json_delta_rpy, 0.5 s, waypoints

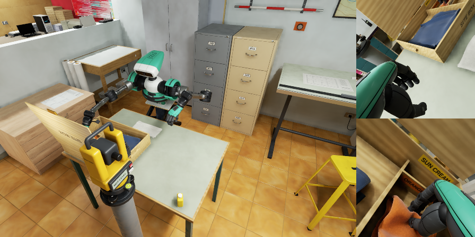R 806 -176 839, 8 -1 -100, 100 1 8, 7, tips 9 28 124, 22 48 125, 4 52 128, -13 48 122, -28 49 110. L 455 409 1003, 3 -2 -100, -88 47 -3, 41, tips 15 -19 124, 21 -74 125, 4 -75 125, -12 -75 122, -28 -78 109. Base. Camera 1440 989 1862, -71 -39 -59, -47 88 -1

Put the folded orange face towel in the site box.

{"right": {"position": {"x": -8.8, "y": -0.6, "z": -7.8}, "rotation": {"roll": 0.3, "pitch": -0.5, "yaw": 0.0}, "grip": 0.15, "thumb": {"thumb_x": 6.3, "thumb_y": 6.6, "thumb_z": 0.0}, "index": {"index_x": -1.1, "index_y": 13.1, "index_z": 0.0}, "middle": {"middle_x": 0.3, "middle_y": 8.7, "middle_z": -2.9}, "ring": {"ring_x": 1.0, "ring_y": 12.9, "ring_z": 0.4}, "little": {"little_x": -0.6, "little_y": 10.8, "little_z": -0.1}}, "left": {"position": {"x": 0.0, "y": -0.2, "z": 0.4}, "thumb": {"thumb_x": 0.1, "thumb_y": 0.1, "thumb_z": 0.0}, "index": {"index_x": -0.3, "index_y": -0.2, "index_z": 0.0}, "middle": {"middle_x": 0.0, "middle_y": -0.5, "middle_z": 0.1}, "ring": {"ring_x": 0.0, "ring_y": -0.5, "ring_z": 0.0}, "little": {"little_x": 0.1, "little_y": 0.2, "little_z": 0.0}}}
